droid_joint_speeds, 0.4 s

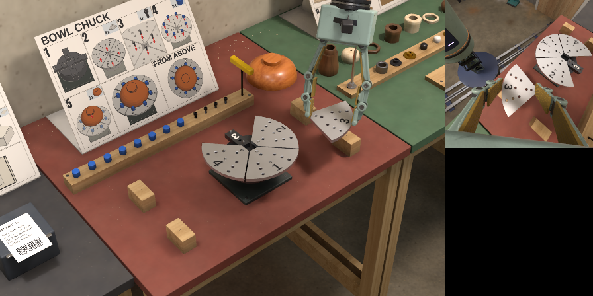R joints -2 38 122 30 44 22, 558 136 125, -32 34 -89, 73 68 0, 95. Torso joints 155. Camera -531 977 1192, 67 -34 -65, -47 -88 -3

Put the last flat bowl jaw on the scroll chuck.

[-0.42, 0.11, -0.42, -0.67, 0.43, -0.32, 0.51, 0.000]
